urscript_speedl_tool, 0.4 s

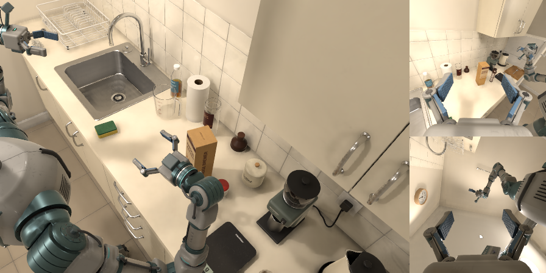R -100 667 522, -72 10 69, -63 33 -70, 96. L -447 596 866, 99 14 -3, -1 -10 -100, 96. Base. Camera 1173, 6 76 65, 100 -8 0

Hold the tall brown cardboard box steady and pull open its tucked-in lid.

speedl(in_tool([0.002, 0.003, -0.017, 0.00, -0.01, 0.00]), a=5) # right
rq_move(0) # right
speedl(in_tool([0.005, 0.014, 0.011, 0.00, 0.00, 0.01]), a=5) # left
rq_move(0) # left
set_base([0.000, -0.003, 0.001])
